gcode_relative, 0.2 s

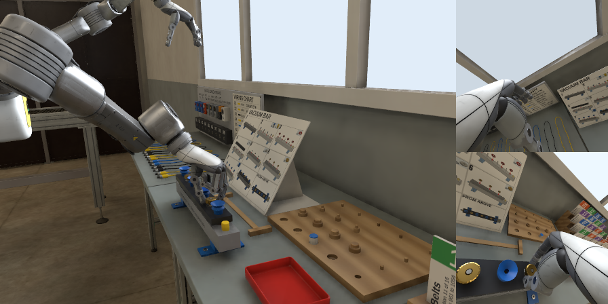R 476 -524 92, 0 0 -100, 73 -69 0, 12, tips 15 31 134, 16 70 135, 7 48 68, -11 46 60. L 674 -30 506, 0 0 -100, -100 0 0, 104, tips 9 10 133, 25 -112 135, 6 -113 135, -11 -113 131. Camera 85 -1242 415, 51 82 -24, 84 -54 -5

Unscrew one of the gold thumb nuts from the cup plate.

T1 G91 G1 X-0.2 Y0.2 Z0.8 A-0.1 B0.1 C7.0 S0.0
T2 G91 G1 X0.0 Y0.1 Z0.0
